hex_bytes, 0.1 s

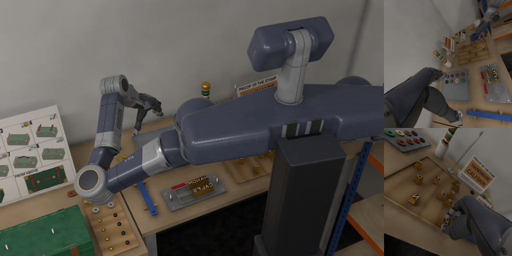R 349 1311 1300, 0 100 0, -38 0 93, 4, tips 15 33 124, 16 59 125, 6 44 72, -10 40 64, -21 39 58. L -141 1042 1207, 0 100 0, -62 0 -79, 96, tips 15 12 123, 21 -106 124, 4 -106 125, -13 -107 122, -28 -104 102. Base. Camera 2147, 0 66 75, 100 0 0

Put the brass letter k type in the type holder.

8007FF7AB800800800FFF80180E7FA8008008008008007F4800800800800800800800800800800800800000800800800800800800800800800800800800800800800800800800
